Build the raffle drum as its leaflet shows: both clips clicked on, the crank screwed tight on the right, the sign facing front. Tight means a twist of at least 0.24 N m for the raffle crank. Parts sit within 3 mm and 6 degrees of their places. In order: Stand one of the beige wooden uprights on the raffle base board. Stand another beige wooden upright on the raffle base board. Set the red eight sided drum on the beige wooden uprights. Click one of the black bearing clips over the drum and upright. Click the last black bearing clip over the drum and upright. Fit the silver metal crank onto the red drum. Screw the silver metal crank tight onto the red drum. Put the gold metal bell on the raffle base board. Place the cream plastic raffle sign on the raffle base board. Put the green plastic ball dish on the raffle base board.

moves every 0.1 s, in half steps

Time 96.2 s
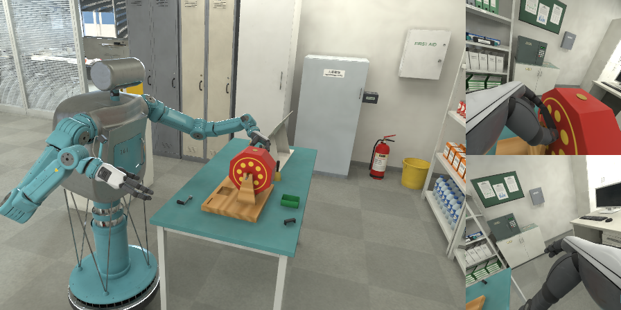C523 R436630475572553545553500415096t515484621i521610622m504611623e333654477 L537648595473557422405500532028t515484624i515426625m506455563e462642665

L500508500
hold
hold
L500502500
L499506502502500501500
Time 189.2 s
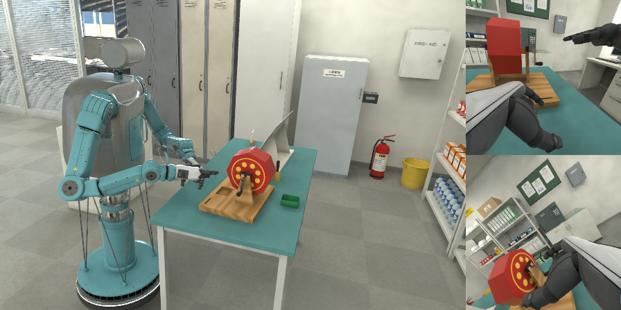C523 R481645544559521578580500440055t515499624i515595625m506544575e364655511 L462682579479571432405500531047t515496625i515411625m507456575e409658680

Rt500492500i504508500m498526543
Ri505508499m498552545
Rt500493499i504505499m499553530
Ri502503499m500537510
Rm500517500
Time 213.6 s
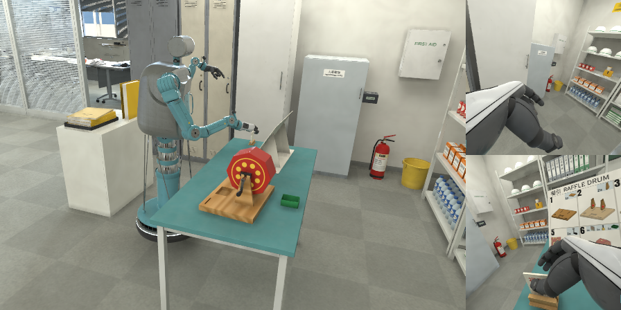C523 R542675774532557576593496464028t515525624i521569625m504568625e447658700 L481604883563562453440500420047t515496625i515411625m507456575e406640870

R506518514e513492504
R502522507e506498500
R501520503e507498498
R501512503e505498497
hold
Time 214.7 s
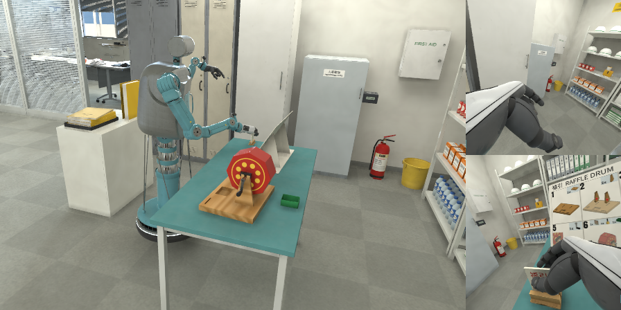C523 R543679776532557576593496464018t515530624i521563625m504563625e450657700 L481604883563562453440500420047t515496625i515411625m507456575e406640870

Ri500495500m500495500
Rt500503500i500495500m500495500
Rt500504500i500495500m500495500
Ri500495500m500495500
Rt500504500i500494500m500495500
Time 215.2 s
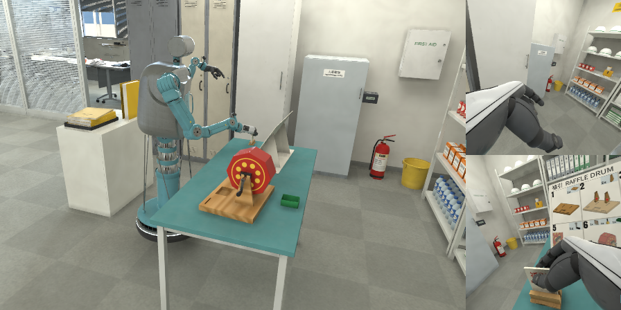C523 R543679776532557576593496464006t515535624i521555626m504555625e450657700 L481604883563562453440500420047t515496625i515411625m507456575e406640870

Rt500504500i500494500m500495500
Rt500504500m500496500
Rt500501500i500498499m500499500
Rt500506498i500496498m500499499
Rt501511496i499493497m500497498
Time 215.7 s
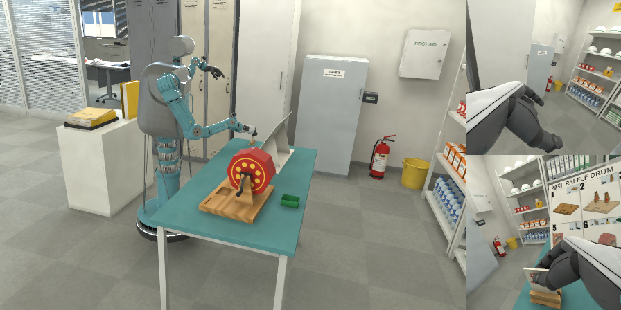C523 R543679776532557576593496464001t515536624i521552626m504553626e450657700 L481604883563562453440500420047t515496625i515411625m507456575e406640870

Rt501513495i499492496m500496497
hold
Rt501512496i499491497m501495498
hold
hold
hold
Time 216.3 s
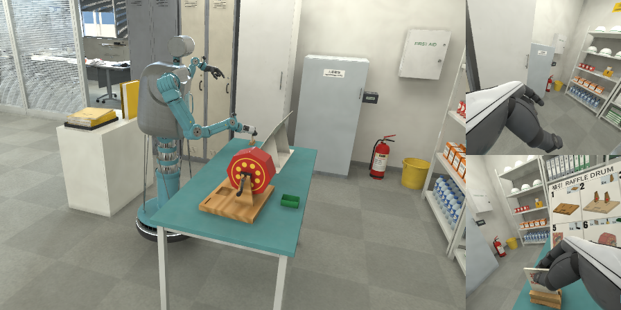C523 R543679776532557576593496464000t515537624i521551626m504552625e450657700 L481604883563562453440500420047t515496625i515411625m507456575e406640870

R500480500
R498460499
R494450500
R487448502499496502500
R469440507500490500500
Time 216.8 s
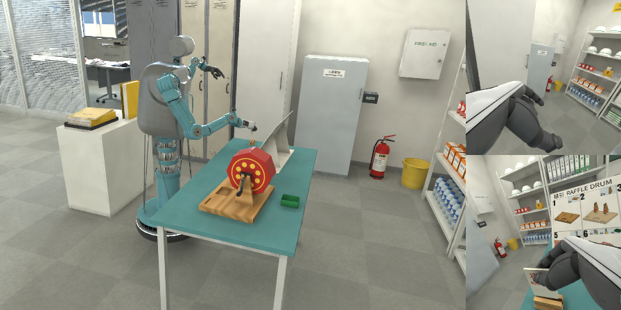C523 R541670776531557576594496465000t515537624i521551626m504552625e451657698 L481604883563562453440500420047t515496625i515411625m507456575e406640870

R446436511500484500500e504500468
R431432512500480500500
R427430513500476500500
R426430515500476500500
R426430517499476502500
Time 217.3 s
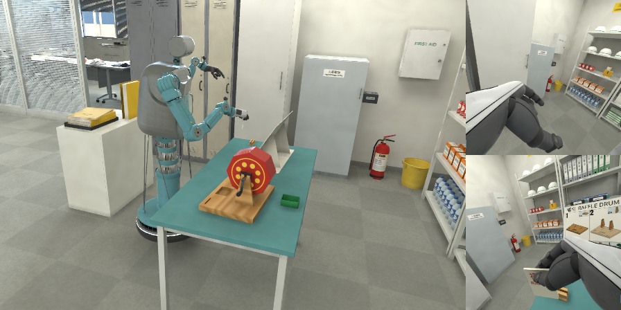C523 R524652779517557580598496482000t515537624i521551626m504552625e452657691 L481604883563562453440500420047t515496625i515411625m507456575e406640870

R424428516499476502500e522486484
R426430515500476500500e539474474
R431434512500478500500e539474481 L500500500
R440442513501482503500e530480497
R455458511501486503500
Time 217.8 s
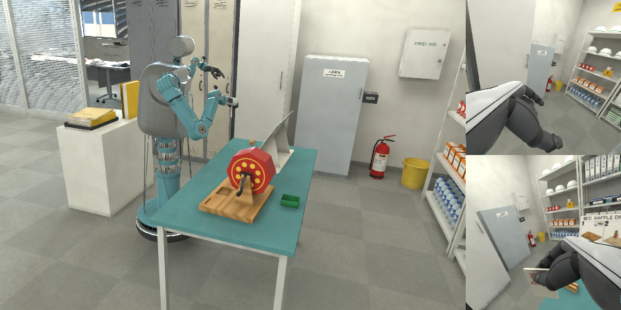C523 R504634783501557582600497501000t515537624i521551626m504552625e459652688 L481604883563562453440500420047t515496625i515411625m507456575e406640870

R472472508500490500500
R487486502
hold
hold
hold
B501498498
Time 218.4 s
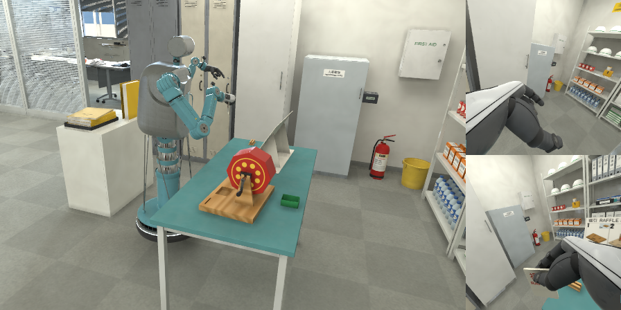C523 R500630784498557582600497505000t515537624i521551626m504552625e460651688 L481604883563562453440500420047t515496625i515411625m507456575e406640870

B503493493
B506487486
B510480479
B513473472
B516466465
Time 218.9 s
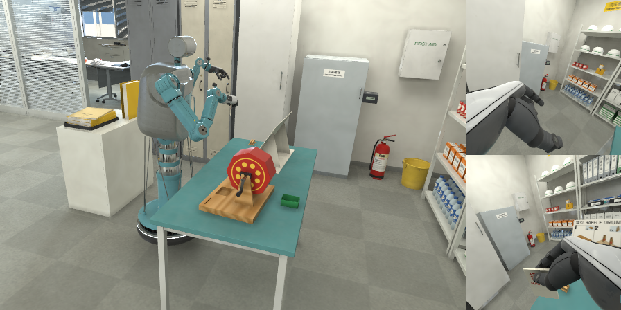C523 R505630769503557582600497499000t515537624i521551626m504552625e460651676 L492604869560562449435500424047t515496625i515411625m507456575e417640861

B518460459
B520455453
B522451448
B524446444
Rt502513496 B525442440
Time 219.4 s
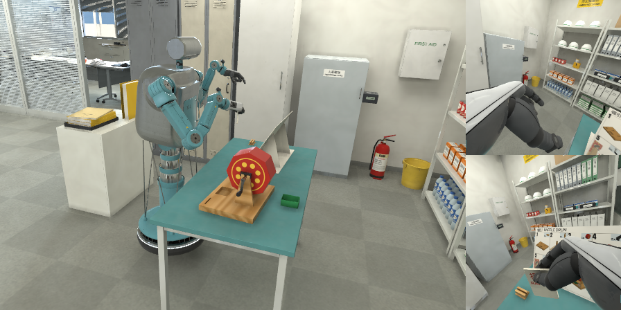C523 R516630723518557580598497481000t515537624i521551626m504552625e454651640 L521604824549562439422500437047t515496625i515411625m507456575e446640829

B526439437
B527437435
B528436433
R500500500 B528435432
B528435433
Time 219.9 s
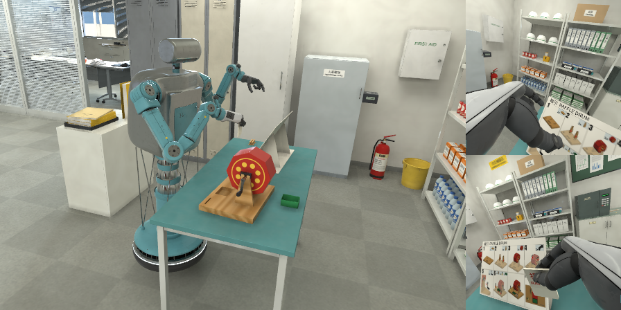C523 R516630659537557573590497457000t515537624i521551626m504552625e435651595 L546604755532562428409500459047t515496625i515411625m507456575e475640780

B527436434
B526438436
B526441438
B525444441
B523448445
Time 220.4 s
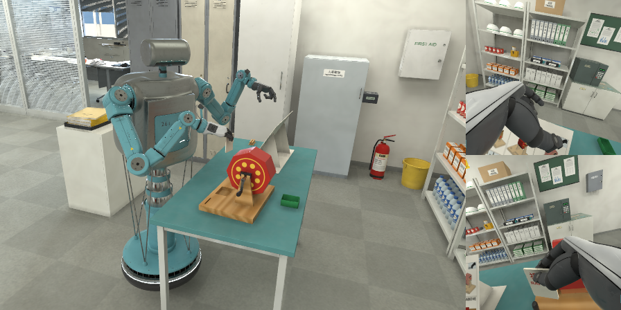C523 R501630599554557562577497436000t515537624i521551626m504552625e407651556 L553604685514562423402500482047t515496625i515411625m507456575e490639726

B521453451
B519458456
B517463461
B514470468
B511476475
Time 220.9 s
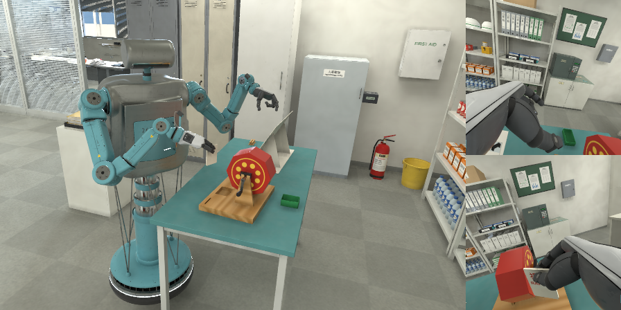C523 R483630562563557553566497425000t515537624i521551626m504552625e383651535 L548604638502562421400500498047t515496625i515411625m507456575e493640689

B508483482
B505490489
hold
hold
hold
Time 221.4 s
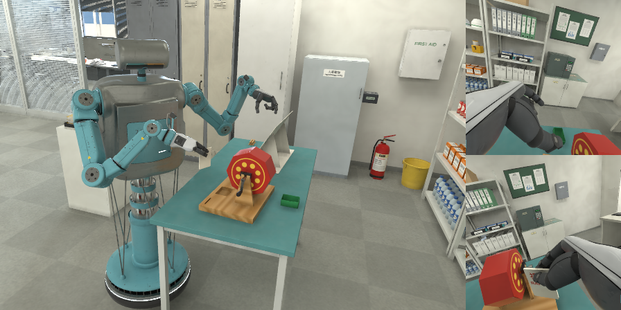C523 R478630555565557550563497422000t515537624i521551626m504552625e377651531 L546604629499562421400500502047t515496625i515411625m507456575e492640681

hold
hold
hold
hold
R503524505500492500500
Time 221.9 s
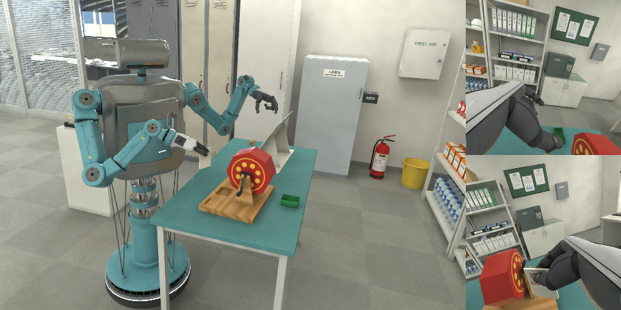C523 R478631555565557550563496423000t515537624i521551626m504552625e378651531 L546604629499562421400500502047t515496625i515411625m507456575e492640681

R506550508500482500500
R509576513500474500500
R509592518502468501500
R511602520502464501500
R511604518500464500500
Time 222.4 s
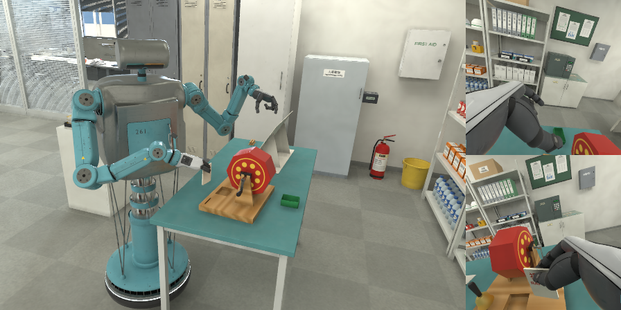C523 R480653560548557566582497443000t515537624i521551626m504552625e369652529 L546604629499562421400500502047t515496625i515411625m507456575e492640681

R510598516500466500500e496480472
R509590513500472500500e506480475
R505568506e506488487
R502546501500496500500e501498498
R500522500e499502502
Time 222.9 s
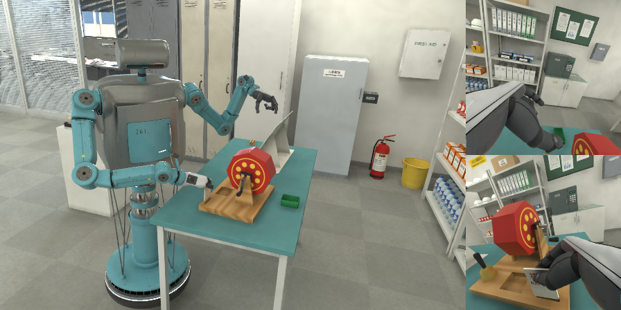C523 R481672562537557573590497457000t515537624i521551626m504552625e370649525 L546604629499562421400500502047t515496625i515411625m507456575e492639681

R499508502
hold
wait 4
R500498500
hold
hold
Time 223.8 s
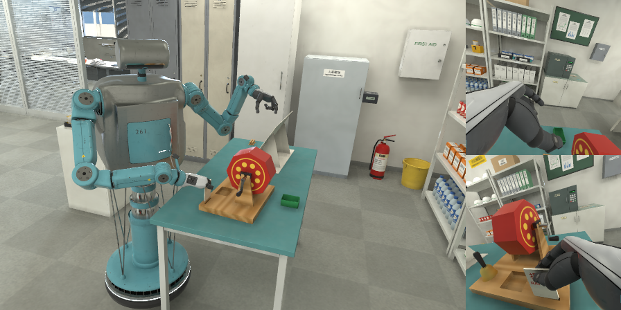C523 R481672563537557573590497456000t515537624i521551626m504552625e370649525 L546604629499562421400500502047t515496625i515411625m507456575e492640681

hold
R504500501499500504500
R508502500498500512500
R511502497497502518500
R513502498494502519500
R513502498494502519500
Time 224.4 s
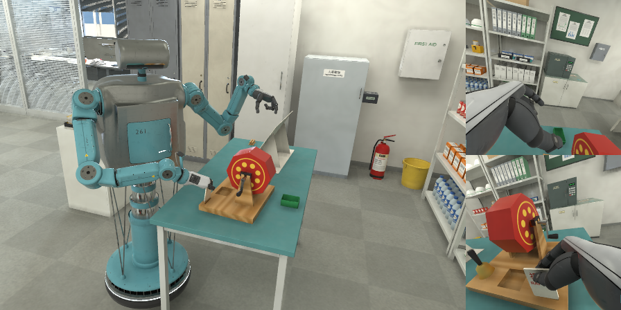C523 R483672562531563571589506456000t515537624i521551626m504552625e375647525 L546604629499562421400500502047t515496625i515411625m507456575e492640681

R513502500495502517500
R509502499
R504504499499500504500
R503504499
R503504499
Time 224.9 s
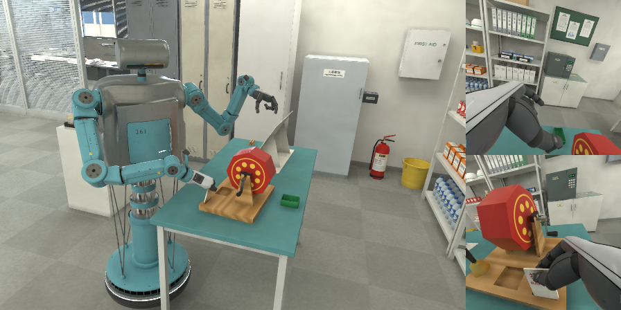C523 R485673562526567570588512455000t515537624i521551626m504552625e379646525 L546604629499562421400500502047t515496625i515411625m507456575e492640681

R504504499
hold
R500504500499500497500
R498504499497500495500
R495506503496500492500
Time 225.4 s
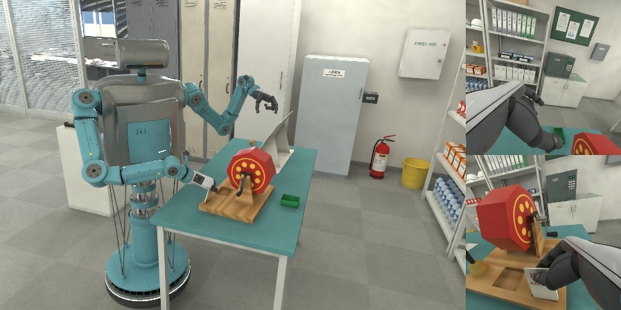C523 R485674562528567569588510455000t516537624i521551626m504552625e379646525 L546604629499562421400500502047t515496625i515411625m507456575e492640681

R491506508497500491500
R491508510497498491500
R492508512497498491500
R500500500499500502500
hold
